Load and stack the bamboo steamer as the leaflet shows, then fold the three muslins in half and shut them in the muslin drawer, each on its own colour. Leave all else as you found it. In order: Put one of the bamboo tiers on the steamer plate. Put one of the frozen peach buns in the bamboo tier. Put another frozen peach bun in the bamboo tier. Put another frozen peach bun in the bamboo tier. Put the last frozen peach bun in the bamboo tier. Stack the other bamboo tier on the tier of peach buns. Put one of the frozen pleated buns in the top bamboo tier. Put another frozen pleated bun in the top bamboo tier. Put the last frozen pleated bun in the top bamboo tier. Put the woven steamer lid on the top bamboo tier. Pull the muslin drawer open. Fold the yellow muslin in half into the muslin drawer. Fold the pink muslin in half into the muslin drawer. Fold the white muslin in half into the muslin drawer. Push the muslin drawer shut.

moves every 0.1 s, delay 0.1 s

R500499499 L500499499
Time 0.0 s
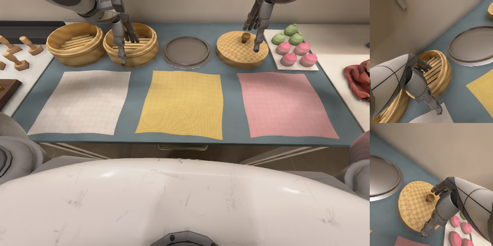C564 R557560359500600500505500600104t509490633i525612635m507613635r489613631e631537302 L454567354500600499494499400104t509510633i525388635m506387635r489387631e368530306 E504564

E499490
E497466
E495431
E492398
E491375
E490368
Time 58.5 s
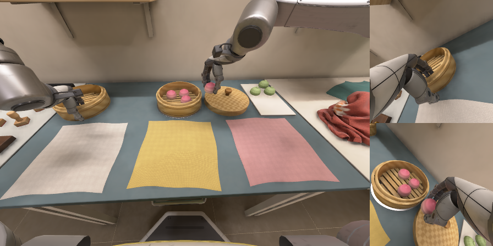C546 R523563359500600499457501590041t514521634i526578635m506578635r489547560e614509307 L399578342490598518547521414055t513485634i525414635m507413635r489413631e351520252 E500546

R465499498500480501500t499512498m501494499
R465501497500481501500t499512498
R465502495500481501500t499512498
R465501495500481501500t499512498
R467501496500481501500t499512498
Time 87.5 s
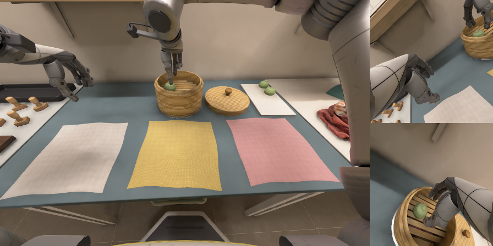C546 R492553368499600500511500599059t512513634i526588635m507589636r489543571e574497319 L422550334500600509500509400055t513485634i524414636m507414635r489413631e353516251 E500546

R553496506500516500500
R553499506500517499500
R552498507500517499500
R553498507500516499500
R554499507500516499500
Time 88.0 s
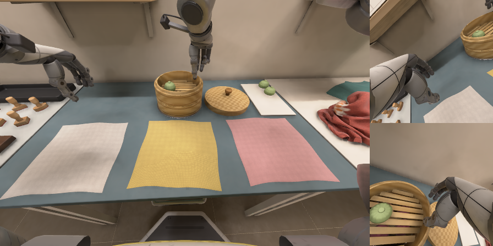C546 R518552372499600500539500592059t512513634i526588635m507589636r489543571e589496314 L421550334500600509500509400055t513485634i524414636m507414635r489413631e353516251 E500546

R555502507500514500500
R555505507499513500500
R553509507500513499500
R551511507500513499500
R551514507500513499500
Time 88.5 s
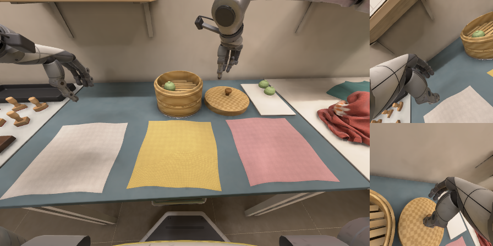C546 R542555375499600500558500582059t512513634i526588635m507589636r489543571e601498309 L421550334500600509500509400055t513485634i524414636m507414635r489413631e352516251 E500546

R552515506500513500500e522508490
R553515506500513500500
R554514506500513499500
R555513507500511499500
R555512507500510499500
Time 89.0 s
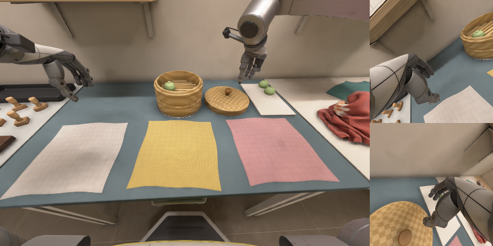C546 R569562379500600500575500567059t512513634i526588635m507589636r489543571e613502304 L421550334500600509500509400055t513485634i524414636m507414635r489413631e352516251 E500546

R556511506500509500500
R556510506501508500500
R554511506501507500500
R549513506500506499500
R539517506
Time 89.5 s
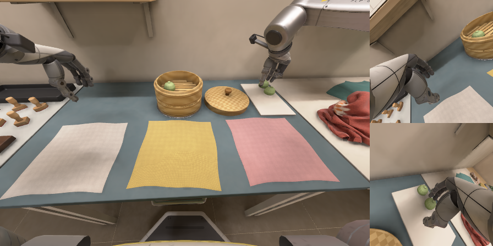C546 R599569383499600500584501554059t512513634i526588635m507589636r489543571e625509296 L421549334500600509500509400055t513485634i524414636m507414635r489413631e352516251 E500546

R528519504e507508497
R515521501501500500500e504506499
R505520498
R500516498
R499510499
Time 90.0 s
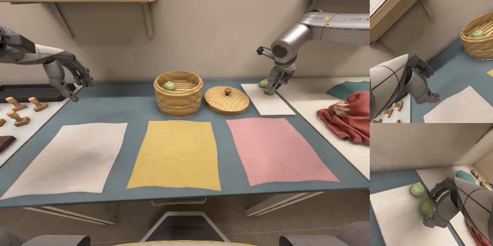C546 R607579384500600500584500554059t512513634i526588635m507589636r489543571e628513295 L421550334500600509500509400055t513485634i524414636m507414635r489413631e352516251 E500546

hold
R499501499
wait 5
R499499499
hold
hold
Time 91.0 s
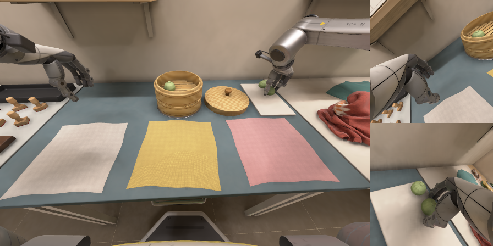C546 R607581384500600500584500554059t512513634i526588635m507589636r489543571e628513295 L421550334500600509500509400055t513485634i524414636m507414635r489413631e352516251 E500546

hold
Rt501504500i500496500m500496500
Rt501505500i500495500m500495500
Rt501505500i500495500m500495500
Rt501504500i500495500m500495500
Rt501504500i500495500m500495500
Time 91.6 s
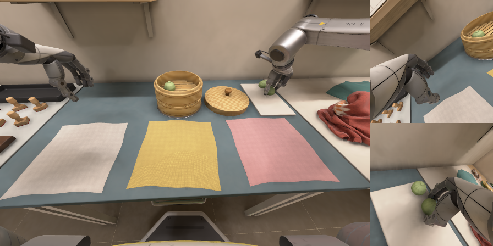C546 R606581384500600500584500554048t513519634i526582635m507583636r489543571e628513295 L421550334500600509500509400055t513485634i524414636m507414635r489413631e352516251 E500546

Ri500495500m500494500
Rt501503500i500495500m500494500
Rt500501500i500499500m500499499
Rt500506500i499499500m500498499r500500499
Rt501511498i499497499m500497498r500500497
Rt501512498i499495499m500495499
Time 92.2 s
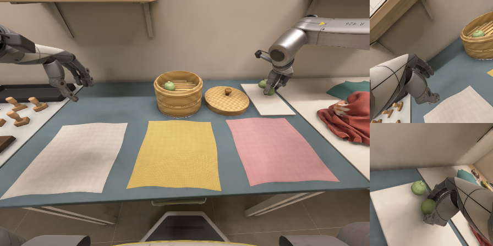C546 R606581384500600500584500554042t514521634i526579636m507579635r489543570e628513295 L421550334500600509500509400055t513485634i524414636m507414635r489413631e352516251 E500546

Rt501513498i499493499m500493499r500500497
Rt501511498r500500497
Rt501511498m500493498r500500497
Rt501512498r500500497
R500497499t501512498r500501497
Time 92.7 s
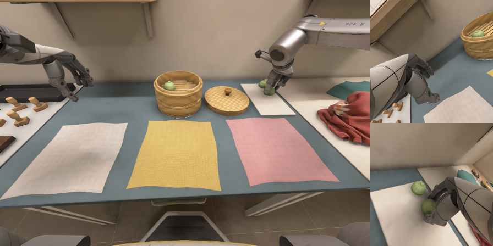C546 R606581384500600500584500554041t514521634i525578636m507578635r489543565e628513295 L421550334500600509500509400055t513485634i524414636m507414635r489413631e352516251 E500546

R498493499t501512498r500501497
R494487498t501512498i500494499
R488480497t500512498r500501498
R478477496t500512498
R465477495t500512498r500501499
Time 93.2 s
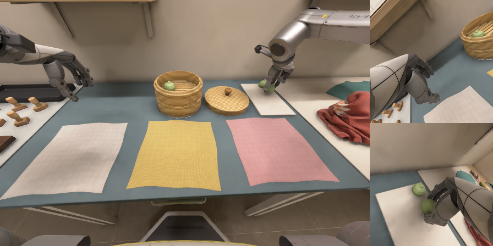C546 R601574383500600500584500554041t514521634i526578636m507578635r489545561e626511296 L421550334500600509500509400055t513485634i524414636m507414635r489413631e352516251 E500546

R457479495t500512498r500502499
R455481495500497500500t500512498
R458482496500493500500t500512498
R463483496500488500500t500512498
R466483497500484500500t501512498
